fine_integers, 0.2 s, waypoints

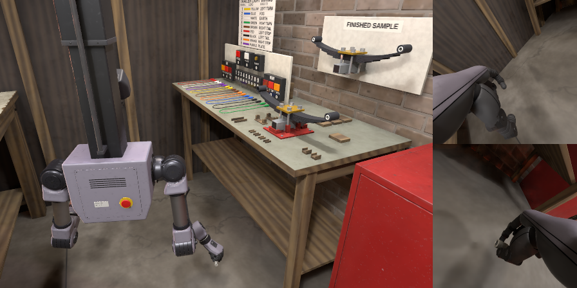R 205 -408 94, -11 2 -99, -31 -95 2, 5, tips 16 33 124, 22 59 125, 5 45 63, -12 43 55, -28 40 51. L 441 299 424, 0 0 -100, -100 1 0, 38, tips 15 -10 115, 24 -82 117, 5 -43 74, -11 -40 66, -27 -38 59. Base. Camera -992 -300 1353, 91 -8 -41, -10 -100 -1
20532,-40849,9395,30955,-4969,-1681,466,1586,3253,12416,2152,5930,12549,500,4507,6261,-1179,4290,5541,-2776,4025,5111,44095,29940,42352,-22130,22280,-4,3786,1548,-1002,11493,2397,-8243,11666,500,-4333,7393,-1131,-4007,6586,-2711,-3788,5905,0,0,0

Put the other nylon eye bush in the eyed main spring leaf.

20449,-40702,10256,30893,-5064,-1660,0,1846,4544,12013,2049,4598,12038,500,4429,6301,-1159,4216,5609,-2718,3870,5154,44091,29935,42351,-22131,22281,-3,3763,1458,-1034,11542,2370,-8244,11669,500,-4311,7395,-1139,-4005,6594,-2741,-3783,5878,-43,-38,-1
